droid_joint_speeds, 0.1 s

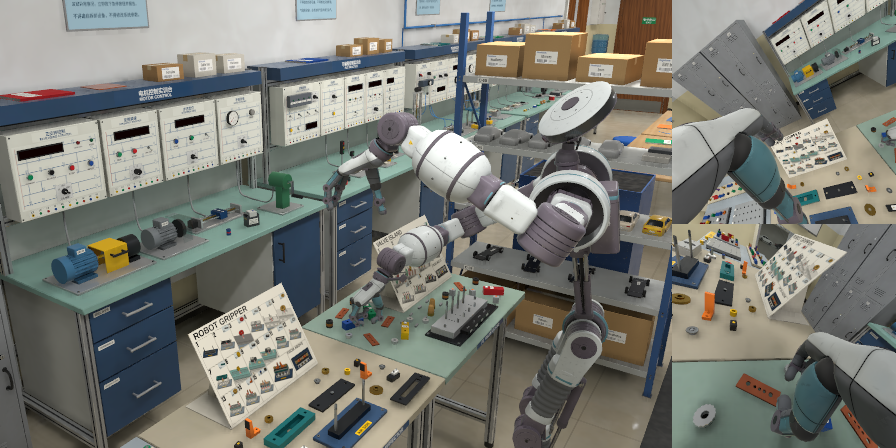R joints 65 19 -81 87 47 -49 29, 649 176 42, -9 8 -99, 71 70 -1, 14, tips 24 33 132, 26 81 133, 9 54 91. L joints 24 100 14 101 97 -80 13, 530 597 644, 0 0 -100, -100 0 0, 119, tips 21 14 152, 30 -130 154, 6 -130 154. Torso joints 558. Base. Camera -56 2101 1169, 37 -86 -34, -92 -40 0

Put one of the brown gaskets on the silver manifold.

[-0.07, -0.01, -0.01, -0.09, -0.02, 0.10, -0.06, 0.85, 0.000, 0.000, 0.000, 0.000, 0.000, 0.000, 0.000, 0.000, 0.000, 0.00, 0.00, 0.00, 0.01, 0.00, 0.00, 0.01, 0.00, 0.000, 0.000, 0.000, 0.000, 0.000, 0.000, 0.000, 0.000, 0.000, 0.000, 0.000, 0.000, 0.00]
